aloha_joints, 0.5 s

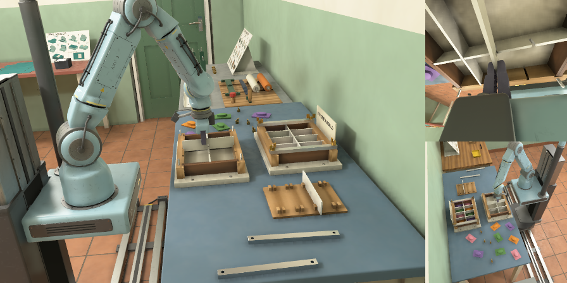R joints -20 26 11 125 -18 34 29, 415 198 84, 1 1 -100, 0 -100 -1, 3. Torso joints 531. Base. Camera 409 -1046 603, 3 92 -39, 100 -6 -7
[-0.353, 0.461, 0.191, 2.173, -0.317, 0.594, 0.514, 0.04, 0.531, 0.000, 0.000, 0.000]

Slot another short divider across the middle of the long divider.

[-0.362, 0.489, 0.180, 2.179, -0.316, 0.555, 0.534, 0.00, 0.531, 0.000, 0.000, 0.000]
